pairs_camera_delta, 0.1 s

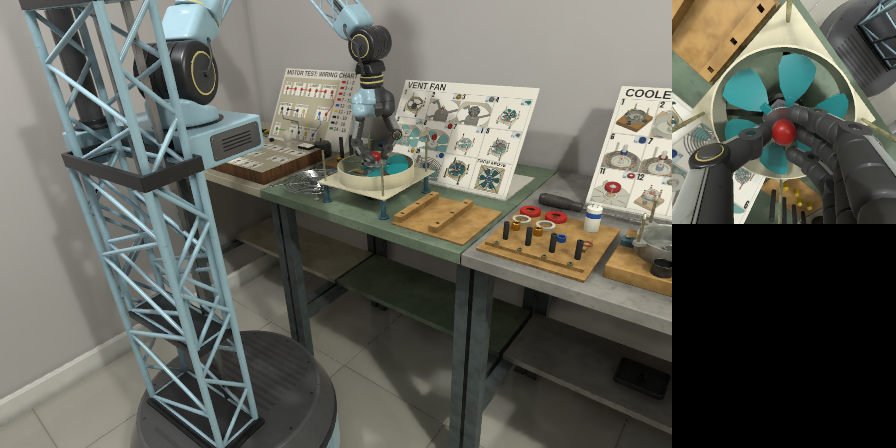R 106 -196 1246, 8 89 44, -100 9 0, 29, tips 0 -27 176, 30 13 175, 0 25 179, -30 14 176. Camera 1322, -8 -89 -45

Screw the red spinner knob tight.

position x=-2 y=+0 z=+2 rotation rx=-0.1 ry=-2.7 rz=-0.9 grip=+1 thumb thumb_x=+0 thumb_y=+1 thumb_z=+0 index index_x=+0 index_y=+1 index_z=+0 middle middle_x=+0 middle_y=+1 middle_z=+0 ring ring_x=+0 ring_y=+2 ring_z=+0
